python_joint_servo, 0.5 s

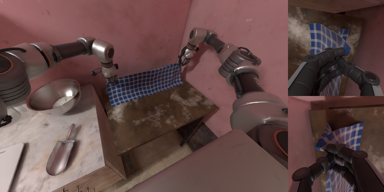R joints 87 53 -78 34 -94 79 -24, 704 -622 185, 28 0 -96, -96 -6 -28, 0, tips 0 -12 145, 23 -8 142, 0 5 148, -23 -2 144. L joints 104 -6 -118 45 -71 69 52, 702 -60 186, 28 0 -96, 96 6 28, 0, tips 0 11 144, 23 7 142, 0 -4 148, -23 6 144. Torso joints 711. Base. Head -24 46. Camera 124 -33 602, 64 -28 -72, -41 -91 0
right.servo_j([1.524, 0.931, -1.362, 0.594, -1.633, 1.374, -0.416])
right.gripper.move(0.000)
right.move_thumb(0.000, -0.012, 0.145)
right.move_index(0.023, -0.008, 0.142)
right.move_middle(0.000, 0.005, 0.148)
right.move_ring(-0.023, -0.002, 0.144)
left.servo_j([1.814, -0.105, -2.060, 0.785, -1.246, 1.205, 0.900])
left.gripper.move(0.000)
left.move_thumb(0.000, 0.011, 0.144)
left.move_index(0.023, 0.007, 0.142)
left.move_middle(0.000, -0.004, 0.148)
left.move_ring(-0.023, 0.006, 0.144)
torso.move(0.711)
base.move(0.000, 0.000, 0.000)
head.move(-0.420, 0.800)

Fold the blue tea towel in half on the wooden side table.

right.servo_j([1.588, 0.862, -1.313, 0.477, -1.628, 1.272, -0.481])
right.move_thumb(0.000, 0.007, 0.135)
right.move_index(0.023, -0.009, 0.142)
right.move_middle(0.000, -0.008, 0.142)
right.move_ring(-0.023, -0.007, 0.142)
left.servo_j([1.878, -0.127, -2.068, 0.718, -1.314, 1.140, 0.895])
left.move_thumb(0.000, -0.005, 0.135)
left.move_index(0.023, 0.007, 0.141)
left.move_middle(0.000, 0.010, 0.141)
left.move_ring(-0.023, 0.010, 0.141)
head.move(-0.417, 0.799)
